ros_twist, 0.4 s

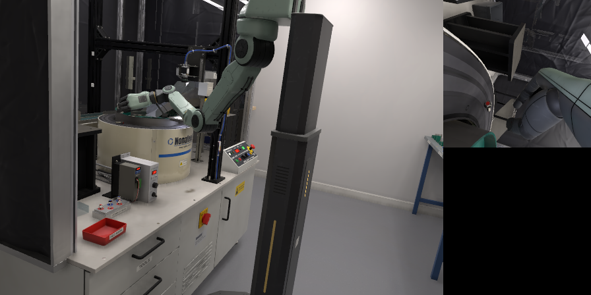R 829 -170 373, 89 -8 -44, 12 99 6, 11, tips 20 35 149, 21 78 150, 8 52 89, -13 49 79. Base. Camera -388 1190 638, 41 -88 -23, -89 -44 10

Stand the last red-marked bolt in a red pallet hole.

twist: {linear: {x: -0.001, y: 0.000, z: -0.012}, angular: {x: 0.00, y: 0.00, z: 0.00}}
gripper: {position: 0.011}
thumb: {thumb_x: 0.000, thumb_y: 0.000, thumb_z: 0.000}
index: {index_x: 0.000, index_y: 0.000, index_z: 0.000}
middle: {middle_x: 0.000, middle_y: 0.000, middle_z: 0.000}
ring: {ring_x: 0.000, ring_y: 0.000, ring_z: 0.000}
cmd_vel: {linear: {x: 0.000, y: 0.000}, angular: {z: 0.000}}
